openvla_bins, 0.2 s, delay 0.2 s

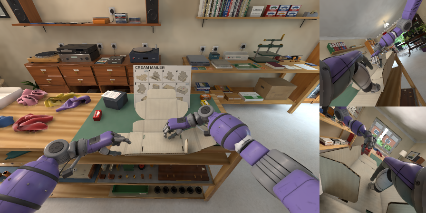R 42 154 618, -38 72 57, -92 -31 -22, 0, tips 16 37 124, 16 58 125, 6 44 74, -10 40 66. L -158 179 527, 63 45 63, -66 74 12, 34, tips 15 -13 124, 15 -80 125, 6 -44 74, -10 -40 66. Base. Head 0 38. Camera 1370, 0 -79 -61

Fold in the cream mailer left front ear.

128 128 128 128 128 128 72 128 128 128 128 128 128 128 128 128 128 128 128 128 128 128 128 128 128 89 128 128 128 128 128 128 128 128 128 128 128 128 128 128 128 128 128
